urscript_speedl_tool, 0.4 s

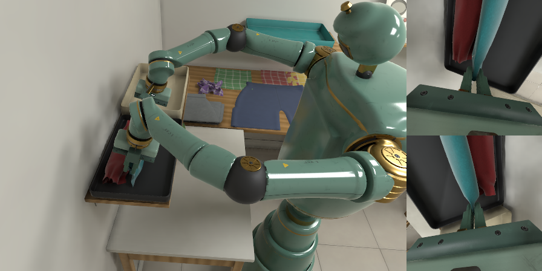R -166 626 780, -29 96 2, -96 -29 4, 5. L -177 625 528, -30 96 1, 95 30 -5, 11. Base. Camera 1028, 4 68 73, 100 -5 0

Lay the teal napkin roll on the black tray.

speedl(in_tool([0.000, -0.044, 0.001, -0.09, 0.02, 0.01]), a=5) # right
rq_move(243) # right
speedl(in_tool([0.000, 0.047, 0.003, 0.10, -0.01, 0.00]), a=5) # left
rq_move(234) # left
set_base([0.000, 0.000, 0.000])
